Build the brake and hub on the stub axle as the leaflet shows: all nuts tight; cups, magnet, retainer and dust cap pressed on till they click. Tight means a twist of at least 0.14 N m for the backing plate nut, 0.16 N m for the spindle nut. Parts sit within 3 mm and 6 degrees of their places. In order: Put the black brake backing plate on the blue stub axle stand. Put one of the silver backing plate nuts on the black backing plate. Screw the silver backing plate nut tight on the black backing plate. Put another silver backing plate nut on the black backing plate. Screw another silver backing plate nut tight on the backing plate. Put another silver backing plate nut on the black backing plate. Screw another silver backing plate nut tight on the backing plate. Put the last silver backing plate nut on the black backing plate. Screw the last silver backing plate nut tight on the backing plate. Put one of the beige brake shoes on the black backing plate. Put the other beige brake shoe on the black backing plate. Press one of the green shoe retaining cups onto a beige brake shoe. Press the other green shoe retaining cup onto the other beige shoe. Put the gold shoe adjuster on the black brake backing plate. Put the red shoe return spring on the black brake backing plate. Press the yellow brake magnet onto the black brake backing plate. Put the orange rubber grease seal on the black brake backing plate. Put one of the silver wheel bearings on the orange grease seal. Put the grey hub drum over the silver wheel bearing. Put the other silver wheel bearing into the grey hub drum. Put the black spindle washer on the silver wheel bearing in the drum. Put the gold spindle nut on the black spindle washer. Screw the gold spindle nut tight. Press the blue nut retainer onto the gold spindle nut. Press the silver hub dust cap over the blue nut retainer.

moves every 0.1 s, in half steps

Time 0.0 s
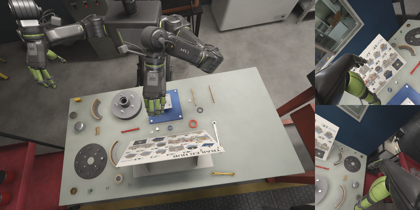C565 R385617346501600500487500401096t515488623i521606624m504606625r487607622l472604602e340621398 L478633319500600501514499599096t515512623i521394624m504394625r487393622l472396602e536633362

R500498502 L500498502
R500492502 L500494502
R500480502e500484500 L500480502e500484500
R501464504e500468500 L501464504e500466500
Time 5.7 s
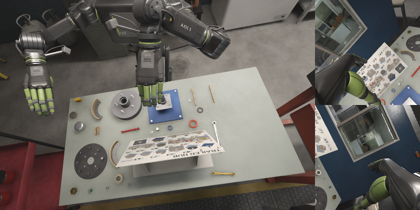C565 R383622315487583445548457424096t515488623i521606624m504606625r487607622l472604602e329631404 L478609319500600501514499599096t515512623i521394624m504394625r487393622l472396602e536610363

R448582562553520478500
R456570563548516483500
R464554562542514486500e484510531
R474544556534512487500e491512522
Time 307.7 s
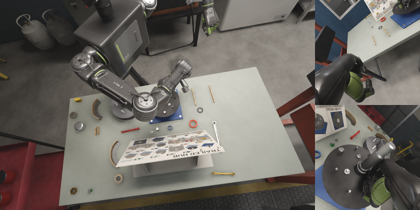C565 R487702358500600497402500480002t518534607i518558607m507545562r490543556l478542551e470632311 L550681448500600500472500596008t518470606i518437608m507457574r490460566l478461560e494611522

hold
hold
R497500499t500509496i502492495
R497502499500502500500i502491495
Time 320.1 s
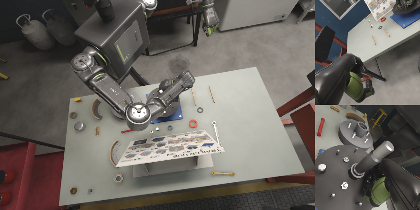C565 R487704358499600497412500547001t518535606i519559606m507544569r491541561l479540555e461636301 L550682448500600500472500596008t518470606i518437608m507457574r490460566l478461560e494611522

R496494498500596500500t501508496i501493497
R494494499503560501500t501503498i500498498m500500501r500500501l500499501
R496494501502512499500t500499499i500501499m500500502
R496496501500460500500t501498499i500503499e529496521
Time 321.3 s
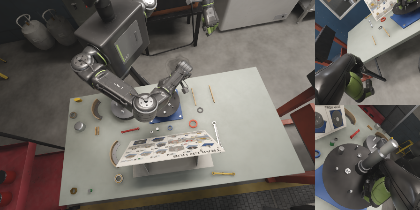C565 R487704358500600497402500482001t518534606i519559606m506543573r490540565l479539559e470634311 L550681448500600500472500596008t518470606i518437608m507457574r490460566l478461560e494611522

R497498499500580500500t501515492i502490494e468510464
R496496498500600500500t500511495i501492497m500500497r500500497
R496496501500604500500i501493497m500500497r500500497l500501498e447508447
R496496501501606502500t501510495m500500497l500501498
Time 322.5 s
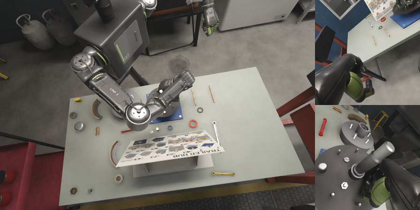C565 R487704358499600497403500526006t518531608i518562607m506543569r490540561l478539555e464635305 L550681448500600500472500596008t518470606i518437608m507457574r490460566l478461560e494611522

R496500498499406498500t499502499i499500501m500500506r500500506l501500505
R496498498500440500500t500507497i500496499m500500505r500500505l501500504
R497498499498484501500t501514494i502489495m500500501r500501501l500501501
R497498499498538501500t502520489i503484490m500500497r500500497l500500497e489502488
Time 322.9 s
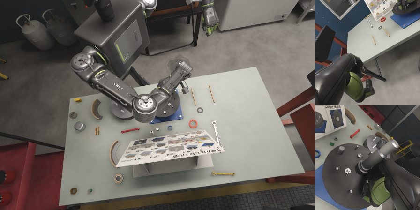C565 R487704358500600497402500482001t518534606i519558606m506543573r490540565l479539559e469634311 L550681448500600500472500596008t518470606i518437608m507457574r490460566l478461560e494611522

R496498501500580500500t502517491i502488493r500500497l501500497
R496496498500600500500t502513493i501490495m500500497r500500497l501501498e457506452
R496496498500606500500i499491495m500500497r500500497l501501498
R494496499500606500500t502511494i501492496m500500497l500500498
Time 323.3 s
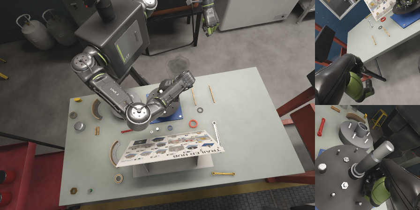C565 R487704358498600497411500546000t518535606i519559606m506543569r490540561l479540555e461636301 L550682448500600500472500596008t518470606i518437608m507457574r490460566l478461560e494611522

R497494499502598499500t501508496i500494497r500500498l500500499e435502447
R497494499503560501500t500503499i501498499m500500501r500500501
R496494501503514501500t500499500i501501500m500500502l500500501
R496496501500464500500t500497500i500503500
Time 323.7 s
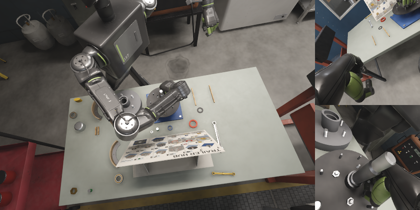C565 R487703358497600498439500579001t517534607i519559607m506543568r491540560l479540554e453636294 L550681448500600500472500596008t518470606i518437608m507457574r490460566l478461560e494611522

R496500501499424498500i500503500e553498542
R497502502499404498500
R496500501499398498500e561490558
R496500501499398498500t500500499
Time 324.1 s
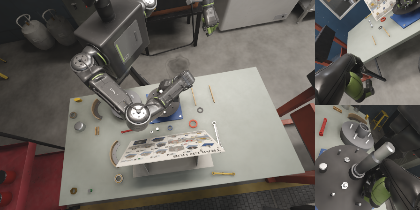C565 R487704358499600498403500526005t518532607i519562607m506543569r491540561l479540555e464636304 L550681448500600500472500596008t518470606i518437608m507457574r490460566l478461560e494611522

R496500498497408499500
R496500498497442499500
hold
hold
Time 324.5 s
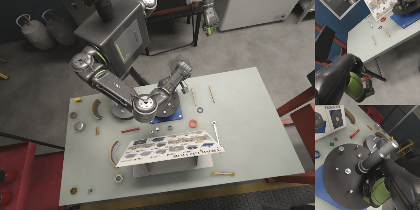C565 R487704358501600497402500482005t518532606i519562607m506543569r491540561l479540555e469634311 L550681448500600500472500596008t518470606i518437608m507457574r490460566l478461560e494611522

R497498499500500500500
hold
Ri499497501m500500505r499500505l500499505
R497498499500498500500t500505498i499496499r499500504l500499504
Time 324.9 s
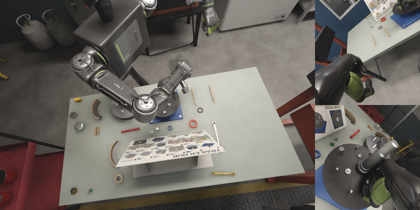C565 R487704358500600497402500481004t518532606i519560607m506543572r490540564l479539558e469634311 L550681448500600500472500596008t518470606i518437608m507457574r490460566l478461560e494611522

R497498499500504500500t501512495i501491495m500501501r500501501l500500501e500496500
R497498499500540500500t502518491i503487491m500500497r500500497l501501497e487500485
R496498501500580500500t502513494i502492495r500500497
R496496501500600500500t501511494i501492496m500500497r500500497l501501498e457508452
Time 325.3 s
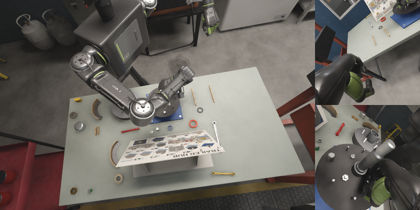C565 R487704358500600496402500519001t517535606i519559606m506543570r490540562l479540556e466635307 L550681448500600500472500596008t518470606i518437608m507457574r490460566l478461560e494610522

R497496499503604501500m500500497r500500497l500501498
R497496499503604501500t502510495i501493497m500500497l500500498
R497494499503596501500t501507497i501495498r500500498l500500499e435500447
R496496501500560500500t500502499i500498499m500500501r500500501l500500501
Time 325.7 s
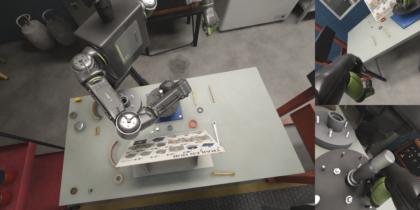C565 R487703358497600498438500579001t517535606i519559607m506543567r490540559l479540554e454636295 L550681448500600500472500596008t518470606i518437608m507457574r490460566l478461560e494611522

R496496501500514500500t500499500i500501499m500500502
R497498502500460500500t501496501i500503499
R497500502500420500500t501497501
R496502501499402498500t500498500e564494555
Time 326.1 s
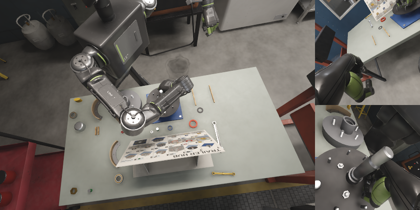C565 R487703359498600497415500552005t517532607i519561606m506543569r490540561l478540555e458637299 L550681448500600500472500596008t518470606i518437608m507457574r490460566l478461560e494611522

R496502498499398498500
R496500498499398498500
R496498498499406498500i499498502m500500506r500500505l501499505e541488547
R496498498500440500500t501506498i500497500m500500505l501499504
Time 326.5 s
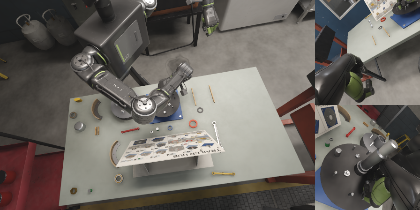C565 R487704358501600497401500485005t517531606i518561608m506543572r490540563l479540558e468635309 L550681448500600500472500596008t518470606i518437608m507457574r490460566l478461560e494611522

R497498499500482500500t502514494i502489495m500501501r500500501l500500501
R497498499500536500500t503521489i504483489m500500497r500500497l500500497
R496498501500580500500t502517491i502487492e469510465
R496498501500600500500t502513494i502490495m500500497r500500497l501501498
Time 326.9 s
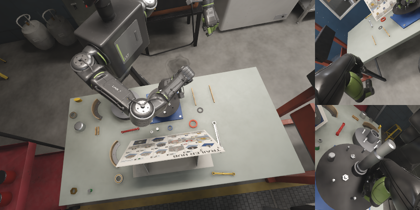C565 R487703358500600497402501519001t518535606i521558607m506543570r490540562l479539556e466635307 L550681448500600500472500596008t518470606i518437608m507457574r490460566l478461560e494611522

R497498499501604502500t501511494i500492495m500500497r500500497l501501498e448508448
R496498498501604502500t501510494i498493496m500500497l501501498
R496496501501598502500t501507496i500495497e434502446
R497496502503560501500t501502499i502498499m500500501r500500501l500500501
